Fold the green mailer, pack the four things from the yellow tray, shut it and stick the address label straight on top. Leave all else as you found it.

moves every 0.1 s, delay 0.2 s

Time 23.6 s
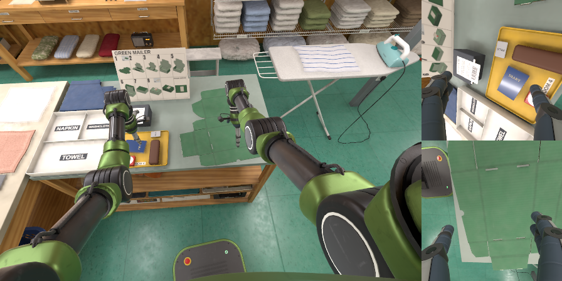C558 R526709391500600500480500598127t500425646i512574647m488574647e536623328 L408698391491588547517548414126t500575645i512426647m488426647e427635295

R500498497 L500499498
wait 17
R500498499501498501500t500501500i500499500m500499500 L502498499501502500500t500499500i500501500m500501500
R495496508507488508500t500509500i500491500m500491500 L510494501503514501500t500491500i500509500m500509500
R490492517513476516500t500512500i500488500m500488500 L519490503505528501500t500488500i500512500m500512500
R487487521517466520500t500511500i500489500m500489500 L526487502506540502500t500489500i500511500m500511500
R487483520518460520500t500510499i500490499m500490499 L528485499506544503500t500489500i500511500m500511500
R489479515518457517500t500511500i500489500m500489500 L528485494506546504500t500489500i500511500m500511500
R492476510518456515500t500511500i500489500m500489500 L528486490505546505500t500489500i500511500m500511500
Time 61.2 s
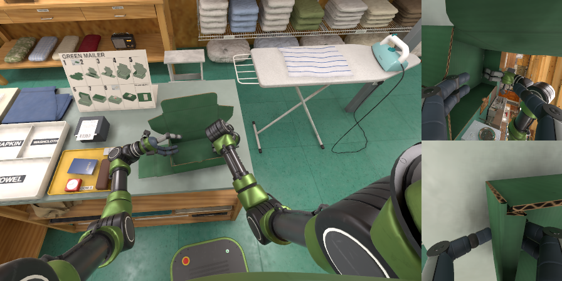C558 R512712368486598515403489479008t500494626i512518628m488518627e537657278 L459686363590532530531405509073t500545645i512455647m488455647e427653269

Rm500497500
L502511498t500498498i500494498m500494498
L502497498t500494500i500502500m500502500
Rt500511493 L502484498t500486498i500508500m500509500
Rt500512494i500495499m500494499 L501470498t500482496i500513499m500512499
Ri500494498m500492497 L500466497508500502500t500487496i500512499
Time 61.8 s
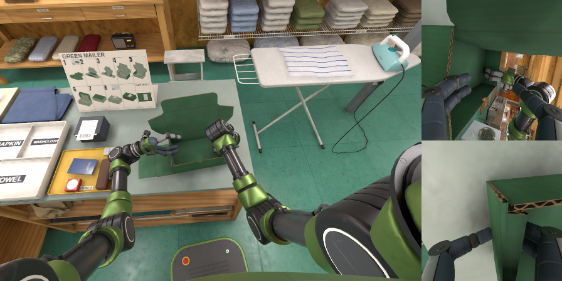C558 R512712368486598515403489479005t500495626i512517628m488517628e537657278 L459687362590532529531405509067t500543644i512457646m488459646e427653268

Ri500492498 L500475493520497515500t500494497m500506498
Rt500511493i500491497m500490496 L499486491532495527500t500513501i500491500m500491500
L496492492540495534500t500516501i500490497m500489498
L493493493543497536500m500491498
L492494494545499536500
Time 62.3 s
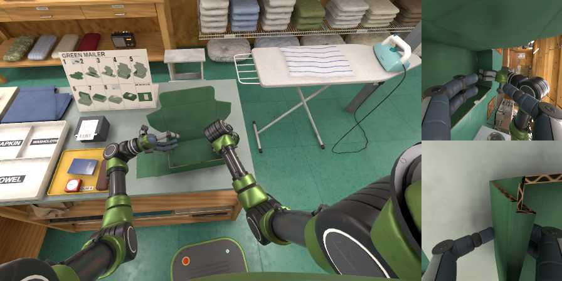C558 R512712367487598515403490479004t500498627i512519630m488518629e538657276 L460677360586536536541409494044t500529641i512468646m488468645e431656260

L496494496546502535500t500502500
L505495499547506534500
L518496505547509533500
L531498511547512532500
L541500517547515531500
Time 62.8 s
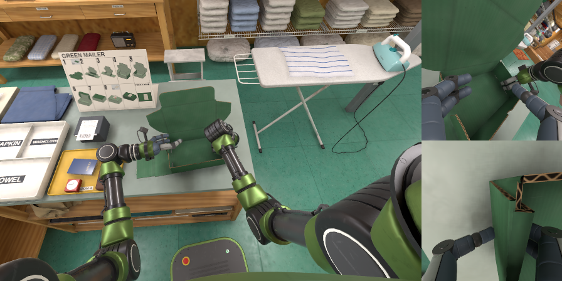C558 R512712367487598515403490479004t500498627i512519630m488518629e538657276 L458675359565542564576458450066t500542642i512459643m488459643e434659249

R500500499 L548502521547518530500
L551503523546520530500
L551504524545522529500
L549505524544524529500
L547505524543526529500
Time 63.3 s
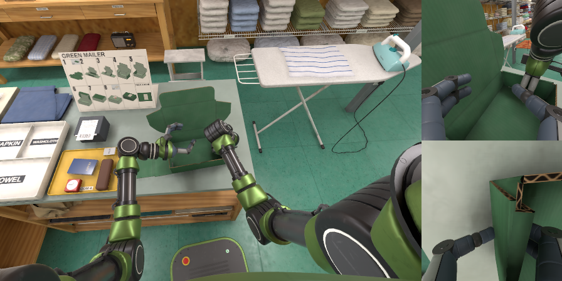C558 R512712367487598515403490479004t500498627i512519630m488518629e538657276 L473675366565523573565532431066t500542642i512459643m488459643e437658252

L543505523542528529500
L537504520541530529500
L530503517540532529500
L522502513538533529500
L525503510531529526500
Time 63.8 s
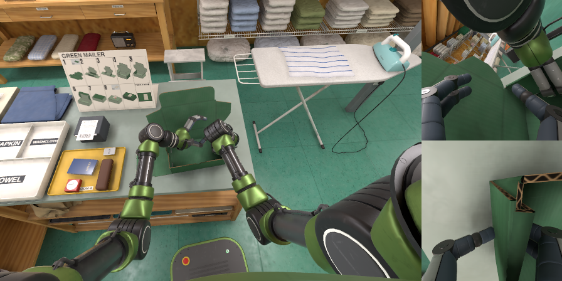C558 R511712367487598515403490479004t500498627i512519630m488518629e538657276 L492677376583512555518587454066t500542642i512459643m488459643e440654267

L538506510520519517500
L546509509
L541512507
R501500499 L527514504
R500502499 L513517501500500501500
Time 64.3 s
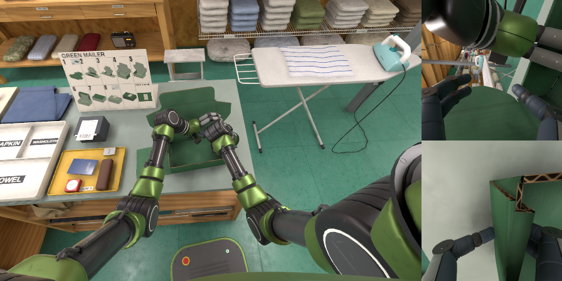C558 R512712367487598515403490479004t500498627i512519630m488518629e538657276 L506679380593522530480598492066t500542642i512459643m488459643e446648279

L504518499
R499502499 L499519498
R499501499 L498519498t500507501
Lt500513502
L499514499t500519502
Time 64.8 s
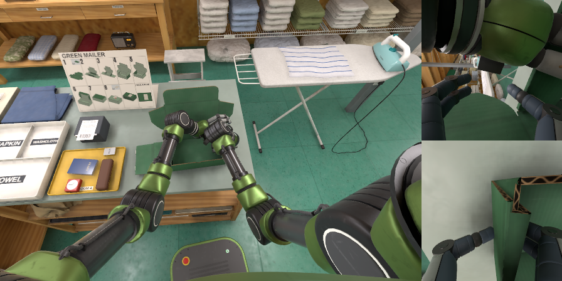C558 R512713368487598515403490480004t500498628i512519630m488518629e538657277 L512685382593523530478597493056t500532640i512459643m488459643e449646283

Lt500524502
Lt500528502
Lt500532502
R499500499 L500508499t500535501
R499499499 L501501499t500538500
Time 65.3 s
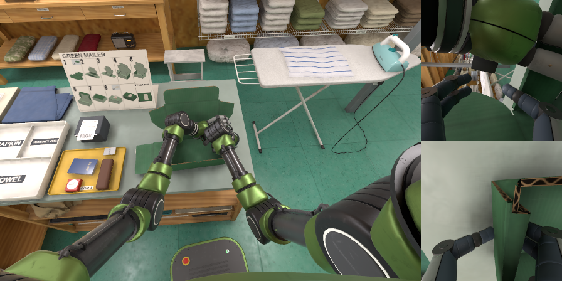C558 R512713369486598515403490480004t500498628i512519630m488518629e538657278 L512686383593524530477597493049t500526639i512459643m488459643e448646284

R499498499 L501493499t500540499
L501486499t500539498
R500498499i500490495m500491496 L501485499t500534497
L499490498
Lt500518497
